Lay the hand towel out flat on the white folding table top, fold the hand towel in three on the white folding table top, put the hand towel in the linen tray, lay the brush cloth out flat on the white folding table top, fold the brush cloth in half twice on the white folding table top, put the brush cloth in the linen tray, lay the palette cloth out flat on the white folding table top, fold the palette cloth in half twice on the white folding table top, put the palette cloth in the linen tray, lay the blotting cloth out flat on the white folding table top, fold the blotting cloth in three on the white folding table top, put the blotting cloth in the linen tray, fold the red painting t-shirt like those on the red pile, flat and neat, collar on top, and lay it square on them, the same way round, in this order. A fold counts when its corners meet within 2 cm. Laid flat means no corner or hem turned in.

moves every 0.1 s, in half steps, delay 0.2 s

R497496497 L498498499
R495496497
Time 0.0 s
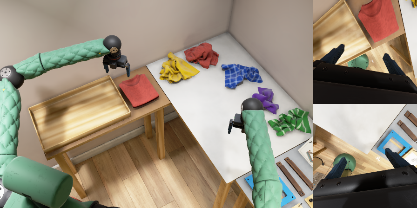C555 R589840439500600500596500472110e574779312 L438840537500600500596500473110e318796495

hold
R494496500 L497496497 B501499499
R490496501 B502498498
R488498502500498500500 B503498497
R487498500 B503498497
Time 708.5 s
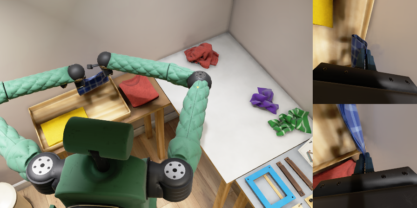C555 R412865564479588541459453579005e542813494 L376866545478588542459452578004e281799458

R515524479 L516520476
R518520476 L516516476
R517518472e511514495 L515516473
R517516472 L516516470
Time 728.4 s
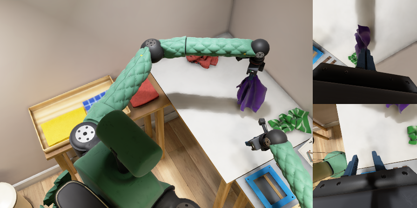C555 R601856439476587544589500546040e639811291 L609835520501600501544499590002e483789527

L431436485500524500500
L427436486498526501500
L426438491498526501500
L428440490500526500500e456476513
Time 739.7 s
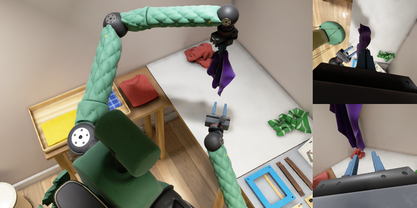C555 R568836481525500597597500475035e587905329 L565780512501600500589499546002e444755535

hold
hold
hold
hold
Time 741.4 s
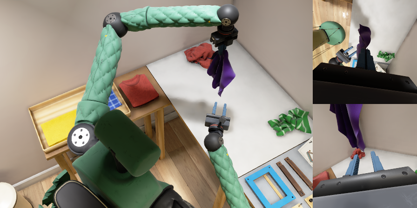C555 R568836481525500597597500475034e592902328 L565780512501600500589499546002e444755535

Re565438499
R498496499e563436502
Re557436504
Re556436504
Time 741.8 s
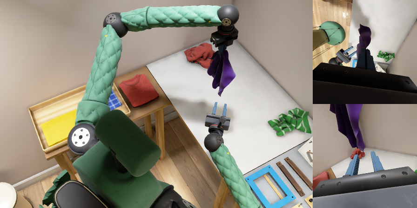C555 R568836481525500597597500475034e605890327 L565780512501600500589499546002e444755535

R498498499500500500500e552436505
R498498499e537452506
hold
hold
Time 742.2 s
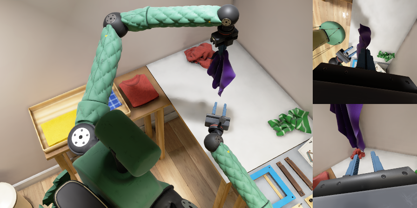C555 R568836481525500597597500475034e617877328 L565780512501600500589499546002e444755535

hold
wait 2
Re514480504
Re529458506
Re536448508
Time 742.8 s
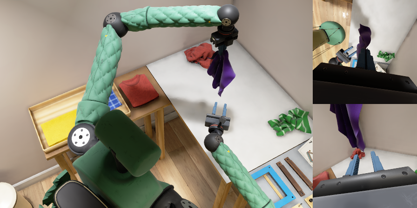C555 R568836481525500597597500475034e619874328 L565780512501600500589499546002e444755535

Re534448509
Re532448509
Re530446510
Re528446510
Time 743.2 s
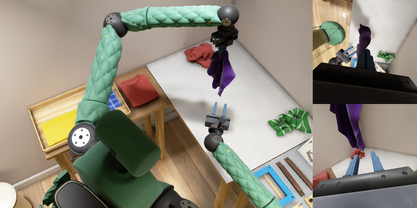C555 R568836481525500597597500475034e625865329 L565780512501600500589499546002e444755535

Re526448511
hold
hold
hold
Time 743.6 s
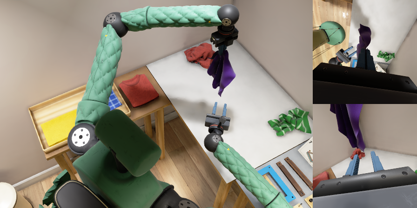C555 R568836481525500597597500475034e631854331 L565780512501600500589499546002e444755535

hold
R496498522500500500504e499500525
R494498543
R496498549
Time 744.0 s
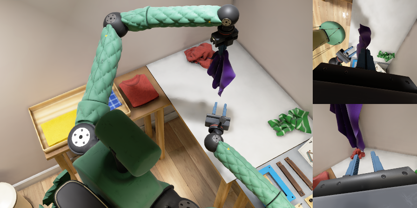C555 R568836481525500597597500475034e632853331 L565780512501600500589499546002e444755535

R502498541
R507496536e498498530
R505496532
R505496532
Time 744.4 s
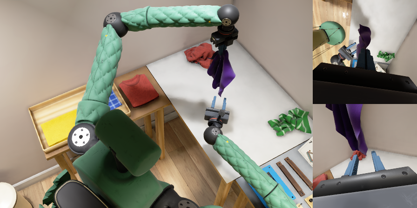C555 R569836491525500597597500475038e630854339 L565780512501600500589499546002e444755535

R505498530
R501496518
R499498504
hold
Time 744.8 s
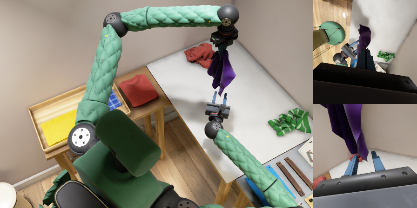C555 R570836498525500597597500475038e630854345 L565780512501600500589499546002e444755535

hold
hold
hold
hold
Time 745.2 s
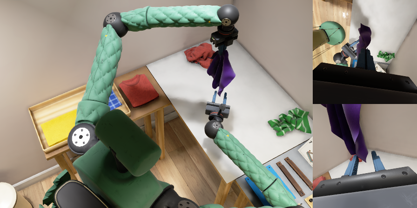C555 R570836498525500597597500475038e630854345 L565780512501600500589499546002e444755535

hold
hold
hold
hold
R498496499500500500491
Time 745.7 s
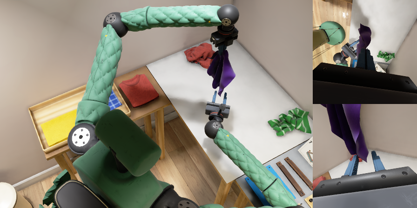C555 R570836498525500597597500475038e630854345 L565780512501600500589499546002e444755535

hold
R500496500
hold
R499498498
R497498497500500500490
Re501496502
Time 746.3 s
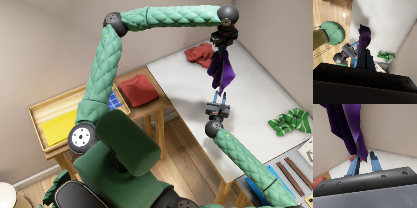C555 R570836498525500597597500475029e630853345 L565780512501600500589499546002e444755535

hold
R500496500
hold
R499496498500500500491
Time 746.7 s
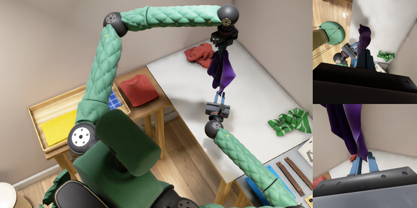C555 R570836498525500597597500475019e630853345 L565780512501600500589499546002e444755535

hold
hold
R498498499
R498498499502500499495
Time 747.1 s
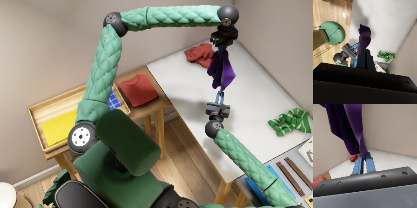C555 R570836498525500597597500475009e630853345 L565780512501600500589499546002e444755535

R499498498502500499495
hold
hold
hold
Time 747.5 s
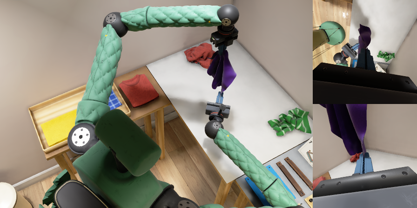C555 R570836498525500597597500475002e630853345 L565780512501600500589499546002e444755535

hold
hold
hold
hold
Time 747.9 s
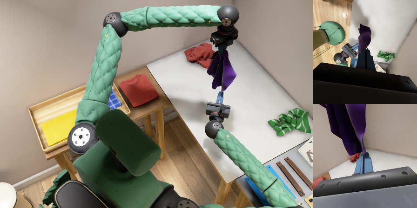C555 R570836498525500597597500475002e630853345 L565780512501600500589499546002e444755535

hold
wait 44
R502492493488492502500 L496504501498500499500
R506486486477482501500 L495512504493500496500
R508480479473478502500 L495516504490500495500
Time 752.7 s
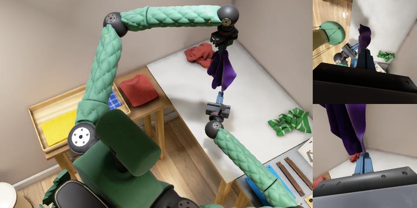C555 R570836498525500597597500475002e630853345 L565780512501600500589499546002e444755535

R506484479473478502500e540398473 L495516504490500495500
R507482481471478502500 L495516504490500495500
R507482481471478502500 L492516502490500495500
R508480479471478502500 L492518502490500495500
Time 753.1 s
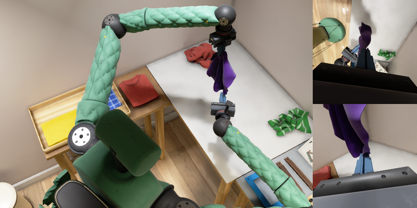C555 R572834495511517598599498489002e638835339 L565784513504600494589499546002e441759537

R508480477473478502500 L494518502490500495500
R508476479473478500500 L496520499490500495500
R509474481472480498500 L496524499488500493500
R511470480471480494500e505376496 L496528501488500493500e502526506
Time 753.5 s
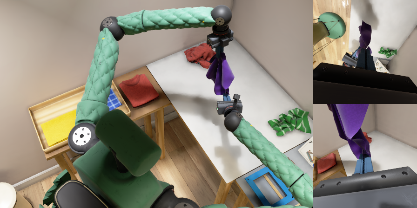C555 R574830490496536593600499505002e643813333 L564788514508599487589499546002e438764539

R511468480470480492500 L496530501485500492500
R509464481472480492500 L498532499485500492500
R507468481472480492500 L496534499485500492500
R508464479470478492500e491426511 L498536499485500492500
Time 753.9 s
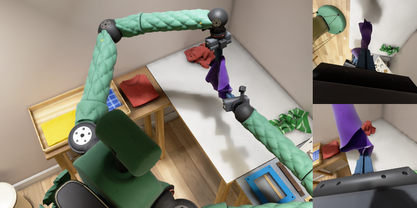C555 R577825486485554583598498519002e645788330 L564794514512597478589500546002e434770540

R510466478470480492500 L499534498485500492500
R509464481472480492500 L499534496485500492500
R507466483472480492500 L498532494485500492500
R508464485472484492500e492466536 L498538492484500490500
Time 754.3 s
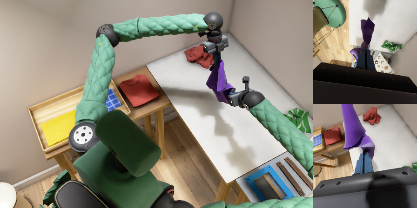C555 R580818482477570568594498534002e643772330 L564802514517593467589500546002e431779542

R507462488470488490500 L501540489483500491500
R505458490469494486500 L502544487480500489500
R503460491468498485500 L504548486480500489500
R504460493470500484500 L504548486480500489500
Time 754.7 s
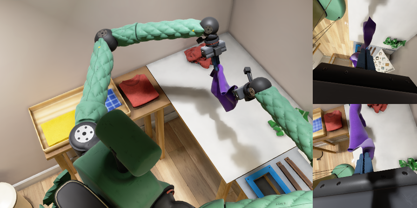C555 R582811480475583549589500545002e641764334 L564811513523587457588500547002e427787543

R504462493470500484500e477448561 L504546484480500489500
R504462493470500484500 L505548482479500487500
R502462493470500484500 L506544484480500489500
R501476496482500489500 L503526491488500493500
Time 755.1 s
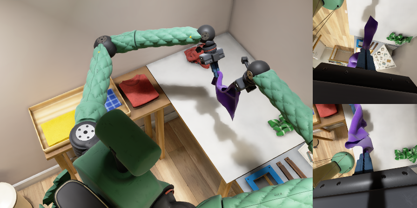C555 R583803478484594529589501546002e637752344 L565821511529578445589500547002e424799543

hold
hold
R502498493500500500500
hold
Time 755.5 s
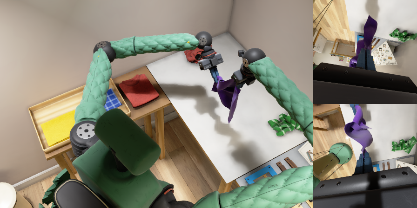C555 R583798478492598515589500546002e633745350 L566828509533570437589499547002e422806543

hold
L501498498
hold
L501498496
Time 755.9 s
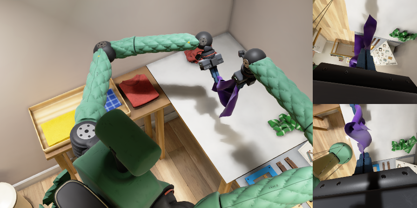C555 R584798478492598515589500546002e633745350 L566828509533571438588499547002e422806543

R499496498
hold
hold
hold
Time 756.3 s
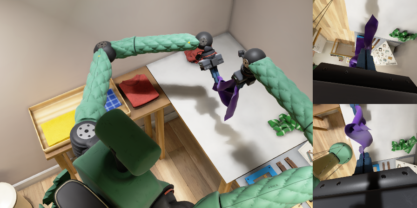C555 R584798478492598515589500546002e633745350 L566828509533571438588499547002e423806543

hold
hold
hold
hold
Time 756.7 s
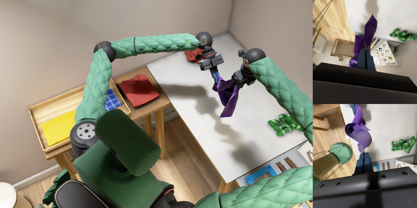C555 R584798478492598515589500546002e633745350 L566828509533571438588499547002e423806543

hold
L497494503500500500528
L494490508498500499537
L491490517490500495500
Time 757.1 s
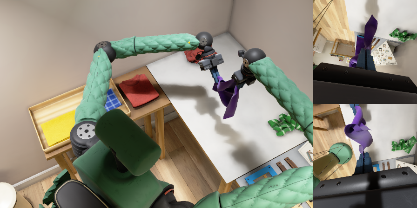C555 R584798478492598515589500546002e633745350 L566828509533571438588499547002e423806543

L487492525480500489526
L481496533475500487500e484538496
L477500536475500487500
L477506536478500488500
